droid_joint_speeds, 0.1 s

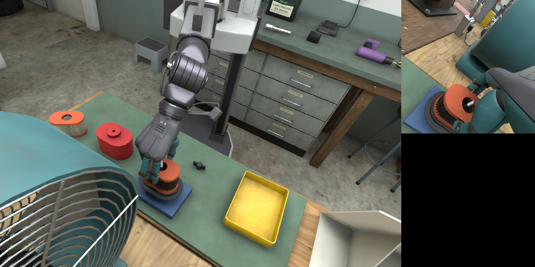R joints -11 88 154 -18 -55 31, 782 111 121, 0 0 -100, 97 -24 0, 51, tips 15 14 122, 23 80 123, 6 79 123, -8 29 66, -17 31 57. Torso joints 706. Camera 1111 240 610, -70 -10 -71, -28 95 13

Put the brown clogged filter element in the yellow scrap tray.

[0.01, 0.03, 0.001, 0.01, -0.03, -0.02, 0.61, 0.000, 0.000, 0.000, 0.000, 0.000, 0.000, 0.000, 0.000, 0.000, 0.000, 0.000, 0.000, 0.000, 0.000, 0.000, 0.000]
